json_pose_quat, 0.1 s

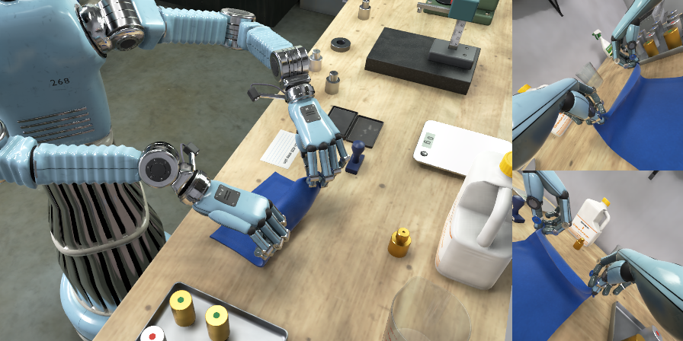R 540 350 95, 6 7 -100, 56 82 9, 0, tips 15 80 123, 26 89 127, 6 92 127, -11 90 122, -28 93 106. L 422 504 95, 10 0 -99, -99 -3 -10, 1, tips 16 -80 126, 25 -95 126, 6 -99 128, -11 -90 122, -28 -93 106. Camera 1033 177 825, -66 22 -72, 32 95 -1
{"right": {"position": [0.540, 0.350, 0.095], "rotation": [0.017, 0.296, 0.954, 0.044], "gripper": 0.000, "thumb": [0.015, 0.080, 0.123], "index": [0.026, 0.089, 0.127], "middle": [0.006, 0.092, 0.127], "ring": [-0.011, 0.090, 0.122], "little": [-0.028, 0.093, 0.106]}, "left": {"position": [0.422, 0.504, 0.095], "rotation": [0.037, -0.716, 0.696, -0.035], "gripper": 0.001, "thumb": [0.016, -0.080, 0.126], "index": [0.025, -0.095, 0.126], "middle": [0.006, -0.099, 0.128], "ring": [-0.011, -0.090, 0.122], "little": [-0.028, -0.093, 0.106]}}

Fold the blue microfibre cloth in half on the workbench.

{"right": {"rotation": [0.018, 0.296, 0.954, 0.045], "thumb": [0.018, 0.092, 0.119], "index": [0.022, 0.079, 0.123], "middle": [0.006, 0.087, 0.124], "ring": [-0.011, 0.090, 0.123], "little": [-0.028, 0.094, 0.106]}, "left": {"rotation": [0.038, -0.716, 0.696, -0.035], "gripper": 0.000, "thumb": [0.018, -0.100, 0.117], "index": [0.023, -0.083, 0.123], "middle": [0.006, -0.090, 0.124], "ring": [-0.011, -0.090, 0.123]}}
